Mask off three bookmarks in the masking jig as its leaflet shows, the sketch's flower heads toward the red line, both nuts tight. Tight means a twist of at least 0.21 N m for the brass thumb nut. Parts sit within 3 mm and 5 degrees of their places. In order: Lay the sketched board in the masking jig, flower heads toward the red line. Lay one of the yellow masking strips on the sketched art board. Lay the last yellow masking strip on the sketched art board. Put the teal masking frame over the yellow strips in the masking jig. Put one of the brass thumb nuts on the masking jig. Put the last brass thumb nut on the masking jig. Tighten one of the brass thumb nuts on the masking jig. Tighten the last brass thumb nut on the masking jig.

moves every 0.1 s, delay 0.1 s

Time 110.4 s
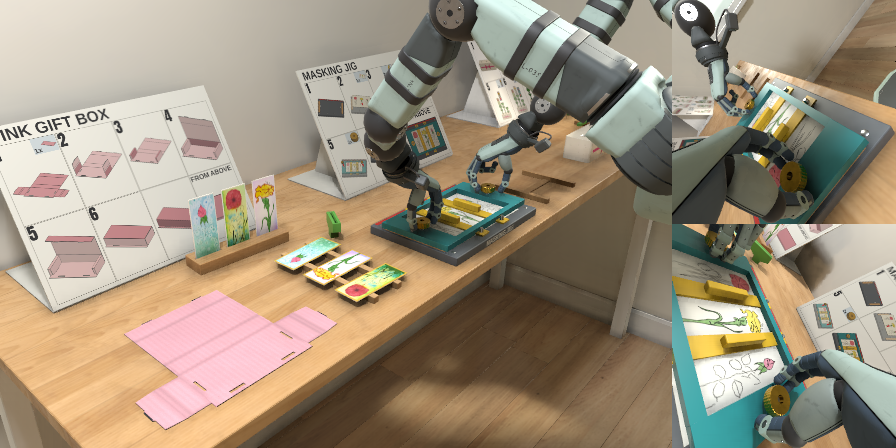C525 R582619553501600501403500523036t513515604i520563605m505564605r492534555e640510552 L541619510500600499432499426036t513485604i520437605m506437605r492466555e543518457

R500500501500445500500 L501500500500446500500
R501500501500443501500 L500499500500444501500
R501499501500443501500 L500499499500444501500
R501500500500446500500 L500499500501446501500e518490515
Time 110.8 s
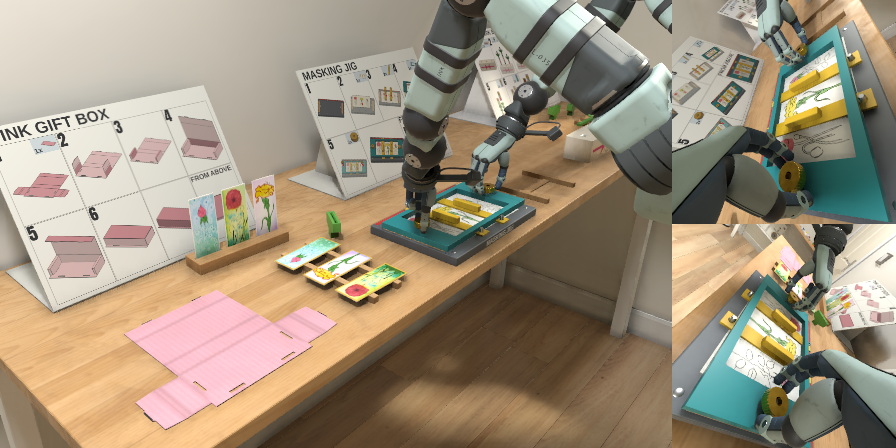C525 R582619553500600501410500457036t513515604i520563605m505564605r492534555e645515559 L541619510501600499493499400036t513485604i520437605m506437605r492466556e546510453

R501500499500449499500 L500499500501449501500e511498515
R501500499500451499500 L500499500501451501500e507507519
R501499499500451500500 L500499500500451500500e506515526
R501500499500450500500 L500499500500449500500e513518535
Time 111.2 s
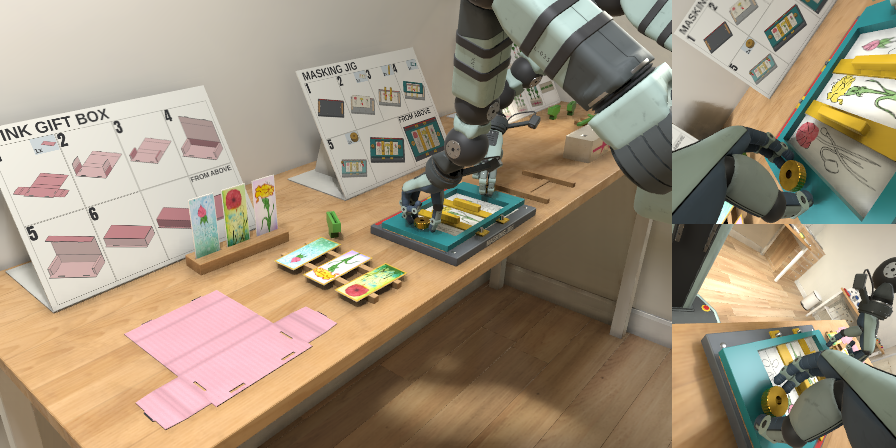C525 R582619553499600500472500404036t513515604i520563605m505564605r492534555e635522558 L541619510500600500569500427036t513485604i520437605m506437605r492466556e552508459

R501500499500447499500 L500499500500446501500
R501500498500446499500 L501500500500444501500
R501499498500451500500 L502500500500449500500
R501499498500461500500 L502500499500459500500
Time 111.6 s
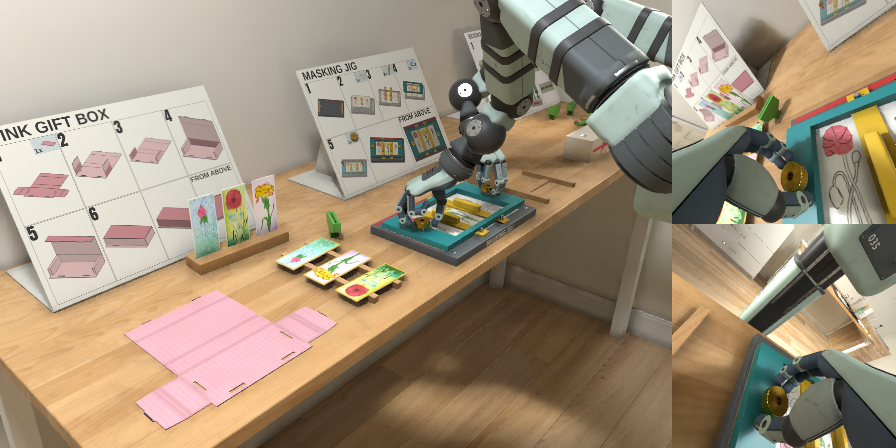C525 R582619553499600500546500411036t513515604i520563605m505564605r492534555e621530550 L541619510500600501600500495036t513485604i520437605m506437605r492466556e560514474

R501499498501477499500 L501500499499476500500
R501500499501491499500
R501499499500499500500
L501499499500500500500
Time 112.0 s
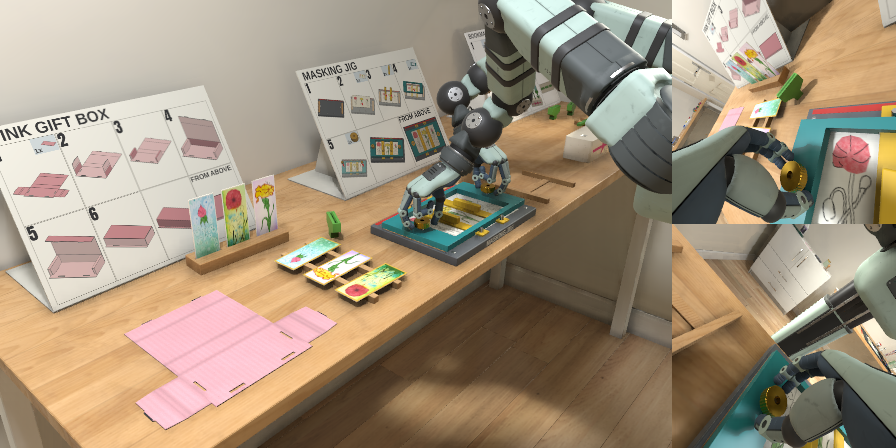C525 R582619553500600500570500428036t513515604i520563605m505564605r492534555e614532544 L541619510500600500597500524036t513485604i520437605m506437605r492466556e564519479

Rt499501500i500499500 Lt500499500i500501500m500501500
Rt499504500i500496500m500496500 Lt500495500i500505500m500504500
Rm500493500 L501500499m500505500
Rt500504500i500496500m500496500 Lt500495500i500505500m500505500
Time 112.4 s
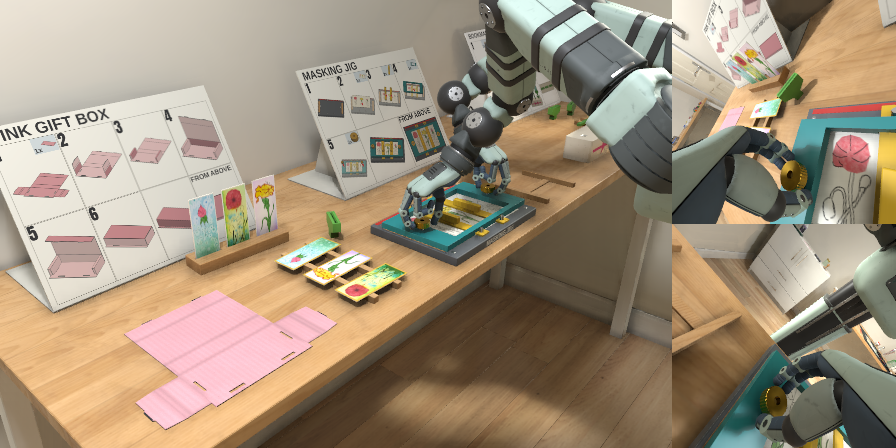C525 R582619553500600500569500428033t513516604i520562605m505563605r492534555e614532544 L541619510500600500597500524033t513483604i520438605m506438605r492466556e564519479

Rt500500501i500496500m501496500 Lt500496500i500505500m500505500
Rt500498500i500496500m501496500 Lt500496500i500501500m499500500
Ri500496500 Lt500497499i500502499m500501499
Rt501507499i499498500m500499500 Lt501490497i499506498m500505498r500500498
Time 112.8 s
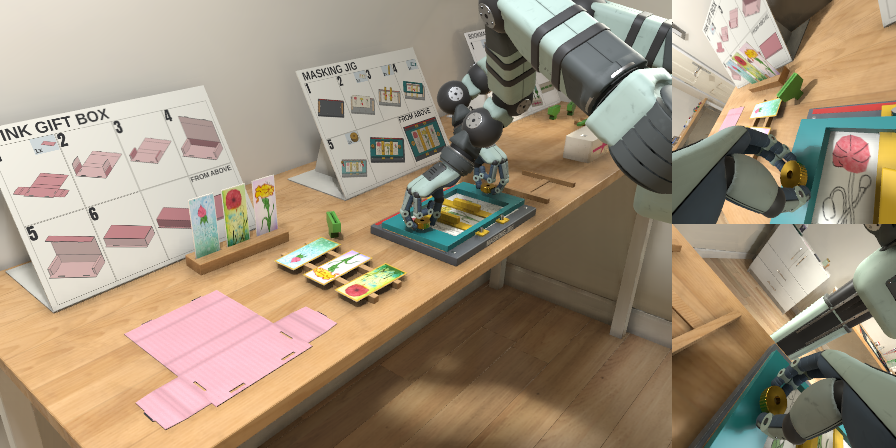C525 R582619553500600500569500428027t512517604i520556605m506557605r492534555e614532544 L541619510500600500597500524025t513479605i520441606m505441605r492466556e564519479

Rt501515497i499495499m499496498r500500498 Lt501483495i498510498m500509497
Rt502521495i498492498m499493497 Lt501482495i498511498m500509497r500500497
R501500499500501500500i499492497m499492497r500500497 L500499499500501500500i499511497m500509497
R501500499500511500500t501519495i499490497m500491497 L500499499500511500500r500500498
R501499499500524500500r500500498 L500499499500524500500t502482494r500500498e491493489
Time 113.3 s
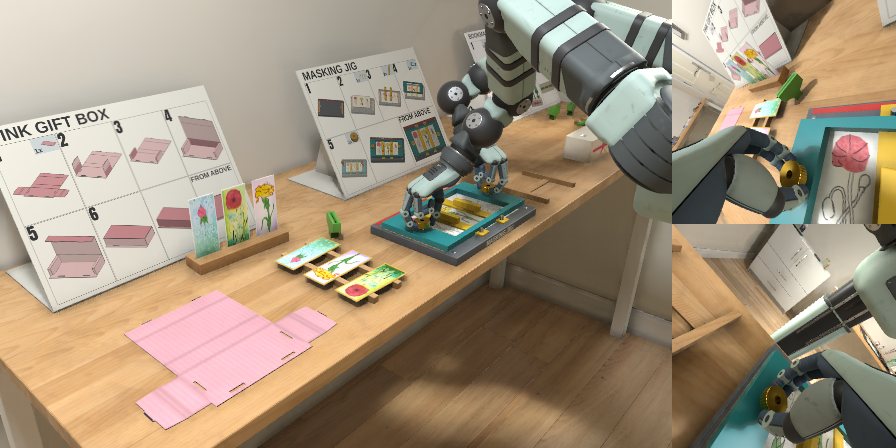C525 R582619553500600500569500427022t513521604i520556605m505556605r492534553e615532544 L541619510500600500597500524022t513478604i520442605m505443605r492466553e564519479

R502499499500539500500r500500498 L501499500500540500500r500500498
R501499499500550500500t503519495r500500498 L501500500501550500500
R501499499500553500500 L501500499501552500500r500500498
R501499499500552500500t505519495r500500498 L501500499500551500500e474487461
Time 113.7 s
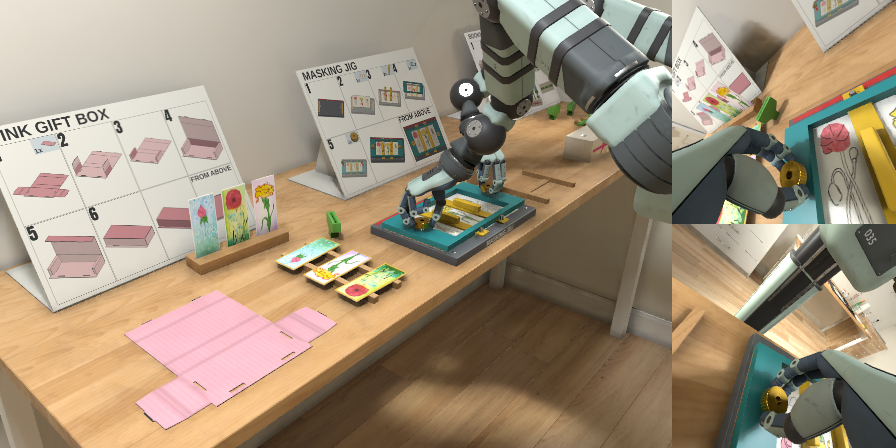C525 R582619553500600500525500403022t510521604i521555605m505556605r492534551e623529552 L541619510500600499596500473022t513478604i521444605m505443605r492466551e558514472

R501500499500550500500 L501500500500550500500e484486466
R501500499500549500500 L501500500500550500500r500499498e491488475
R501499499500550500500r500501499e532484511 L501499500500551500500e489496480
R501500499500552500500 L501499500500553499500
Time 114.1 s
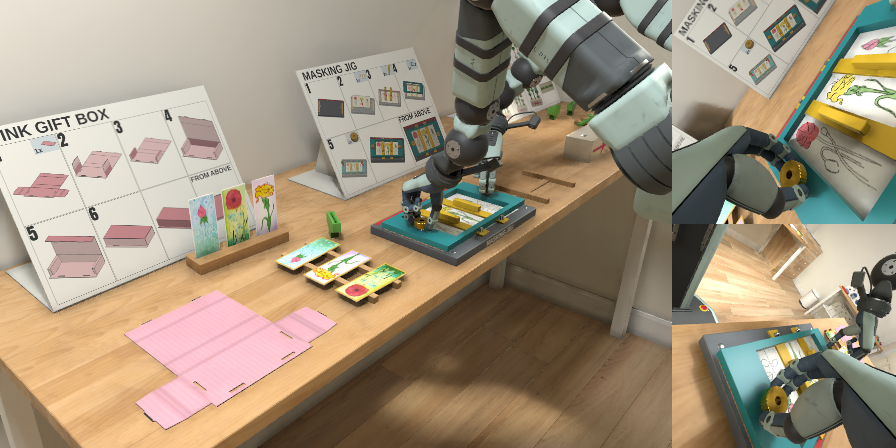C525 R582619553500600500462500408022t511521604i521555605m505556605r492534549e636521558 L541619510500600499562500421022t513478604i521443605m505443605r492466549e551508458

R502500499500554500500 L501499500501554499500
R502499499500556500500t505519494i498491497r500501499 L502499500501556499500i498509498r500499499
R502500499501556500500 L502499500501557500500
R502500499501555500500 L502499500501557500500
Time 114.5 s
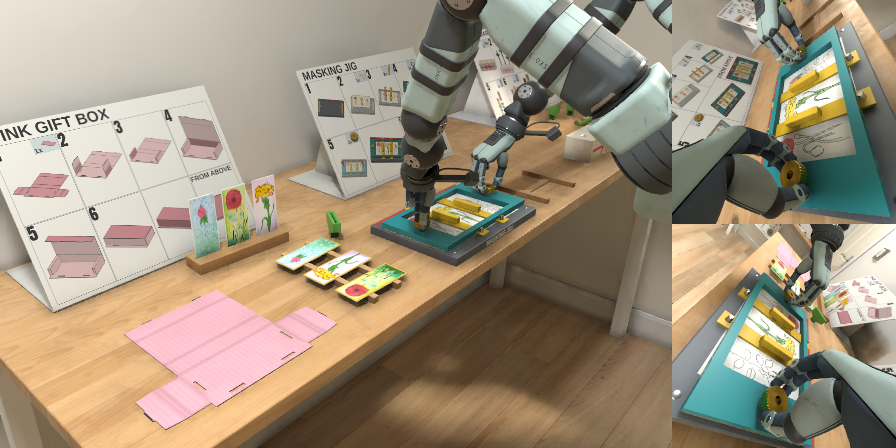C525 R581619553500600500405500469022t511521604i521555605m505556605r492535548e647515560 L541619510500600499481500402022t513478604i521443605m505444604r492465547e544512451

R502500499500553500500e478490481 L502500500500554500500
R502500498500550500500 L502500500500550500500
R502500498500547500500 L502500499500546500500
R502500498501546500500 L502500499500545500500
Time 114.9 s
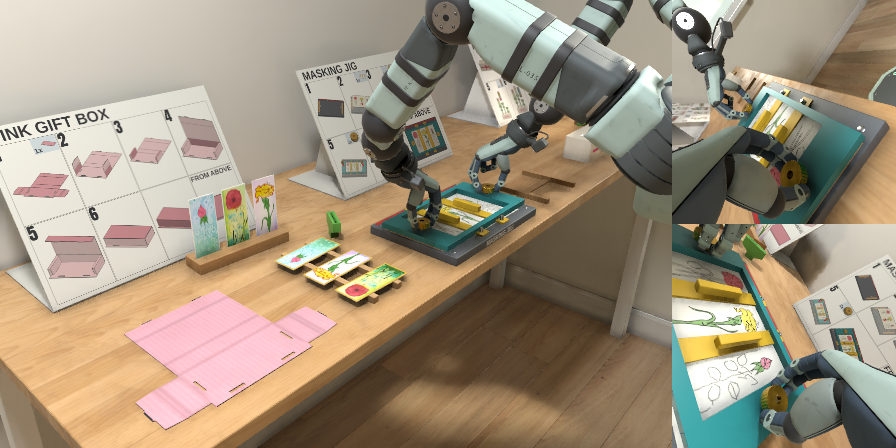C525 R582619553500600499410500543022t512522604i521556605m505556605r492535547e639510552 L541619510500600500418500443022t514478604i520443605m505444604r492464547e542520458

R502500498501546500500 L502500499500546500500
R501500498501548499500t504517495i497488496m500490496r500501499 L502500499499548501500
R501500498500552499500 L502500499499551501500
R501500499500556500500e471521478 L502500499500554500500
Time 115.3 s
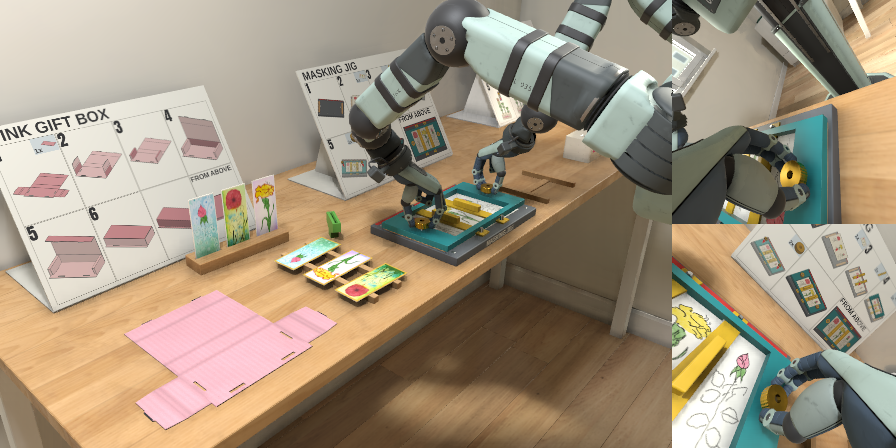C525 R582619553500600500447500585022t513522604i521556605m505556605r492535547e622510536 L541619510500600501400500498022t514478604i520443605m505444605r492464547e545529468

R501500498500557500500 L502500499500556500500
R501500498501556500500 L502500499499555501500
R501500498500548500500 L502500499499547501500
R501500498500537500500t501518495i499489497m500492497 L501499499500535500500
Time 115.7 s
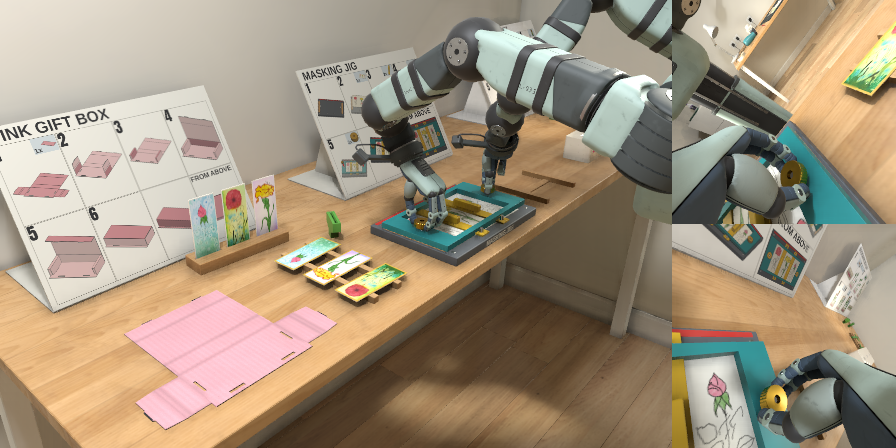C525 R582619553500600500532500595022t514521604i520556605m505555604r492536547e612519529 L541619510500600500435500576022t514478604i520443605m505444604r492464547e554536480

R501500498500520499500 L501499499500519500500
hold
R501500498500501500500 L501499499500501500500
hold
